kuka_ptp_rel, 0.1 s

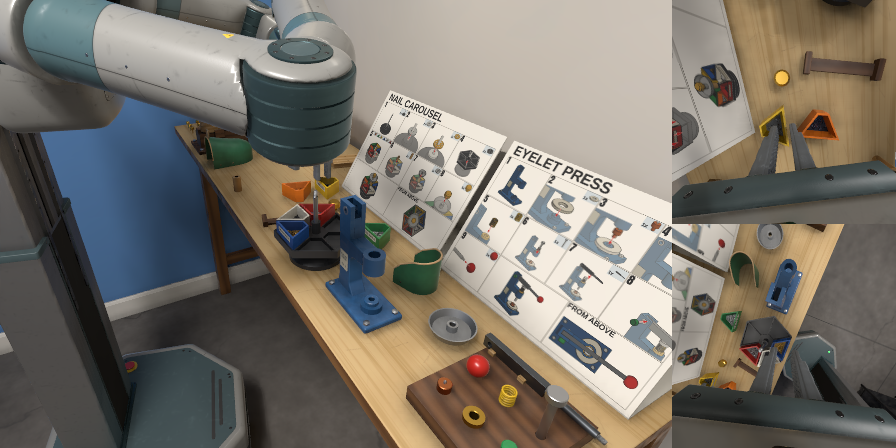R joints 79 44 -75 132 89 -100 148, 452 -187 258, -1 0 -100, -88 -47 0, 26. L joints 77 34 -101 103 74 -75 -5, 565 161 62, 0 0 -100, -97 -23 0, 21. Torso joints 848. Base. Camera 331 -933 574, 21 83 -52, 97 -24 1

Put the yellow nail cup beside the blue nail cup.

R: PTP_REL {A1 -0.09, A2 1.31, A3 0.21, A4 -1.56, A5 -0.26, A6 0.21, A7 -6.71}
R: GRIP(26.3)
